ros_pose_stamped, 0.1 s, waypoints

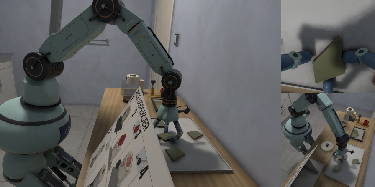R 493 -146 10, 1 1 -100, -26 -97 -1, 55, tips 0 -38 137, 30 17 136, -30 17 136. Base. Camera 322 -802 419, 8 95 -32, 100 -6 7
pose: {position: {x: 0.4935, y: -0.1456, z: 0.0101}, orientation: {x: -0.992, y: 0.130, z: -0.004, w: 0.005}}
gripper: {position: 0.0553}
thumb: {thumb_x: 0.0000, thumb_y: -0.0376, thumb_z: 0.1366}
index: {index_x: 0.0304, index_y: 0.0172, index_z: 0.1362}
middle: {middle_x: -0.0299, middle_y: 0.0172, middle_z: 0.1361}
base: {forward: 0.0000, left: 0.0000, turn_left: 0.000}

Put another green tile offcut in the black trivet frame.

pose: {position: {x: 0.4928, y: -0.1475, z: -0.0010}, orientation: {x: -0.991, y: 0.131, z: -0.001, w: -0.001}}
gripper: {position: 0.0419}
thumb: {thumb_x: 0.0000, thumb_y: -0.0273, thumb_z: 0.1327}
index: {index_x: 0.0247, index_y: 0.0144, index_z: 0.1328}
middle: {middle_x: -0.0247, middle_y: 0.0143, middle_z: 0.1325}
base: {forward: 0.0000, left: -0.0004, turn_left: 0.000}
